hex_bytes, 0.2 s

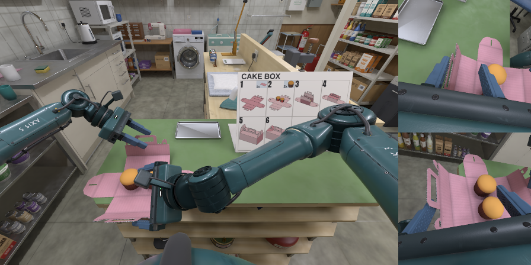R -143 372 208, -77 58 26, -4 -46 89, 110. L -179 352 397, 77 64 3, 5 -1 -100, 54. Base. Head -6 39. Camera 1343, 0 64 77, 100 0 0

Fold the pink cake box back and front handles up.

7FB86880C77582276000983684D7CB8147FF80E953800800800800800
